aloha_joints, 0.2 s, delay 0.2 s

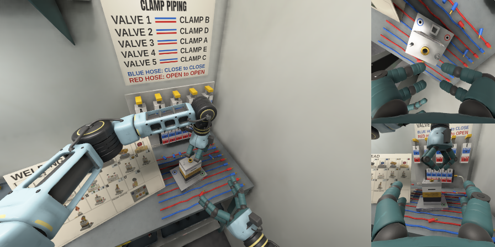R joints -38 37 -22 135 9 9 93, 357 -66 1011, 76 64 7, 64 -77 0, 112, tips 19 -66 131, 19 66 131, -19 66 131, -19 -66 131. L joints 83 15 -80 83 -99 97 44, 487 13 1030, 0 0 -100, 92 -38 0, 23, tips 19 20 109, 19 -19 109, -19 -20 109, -19 20 109. Torso joints 758. Base. Camera 138 12 1470, 77 13 -62, 16 -99 0
[1.442, 0.262, -1.391, 1.450, -1.719, 1.701, 0.772, 0.21, 0.019, 0.020, 0.109, 0.019, -0.019, 0.109, -0.019, -0.020, 0.109, -0.019, 0.020, 0.109, -0.669, 0.644, -0.379, 2.350, 0.154, 0.163, 1.627, 1.00, 0.019, -0.066, 0.131, 0.019, 0.066, 0.131, -0.019, 0.066, 0.131, -0.019, -0.066, 0.131, 0.758, 0.000, 0.000, 0.000]

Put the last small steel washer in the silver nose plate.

[1.469, 0.455, -1.335, 1.745, -1.630, 1.783, 0.676, 0.21, 0.019, 0.020, 0.109, 0.019, -0.020, 0.109, -0.019, -0.020, 0.109, -0.019, 0.020, 0.109, -0.669, 0.643, -0.379, 2.350, 0.154, 0.162, 1.627, 1.00, 0.019, -0.066, 0.131, 0.019, 0.066, 0.131, -0.019, 0.066, 0.131, -0.019, -0.066, 0.131, 0.758, 0.000, 0.000, 0.000]
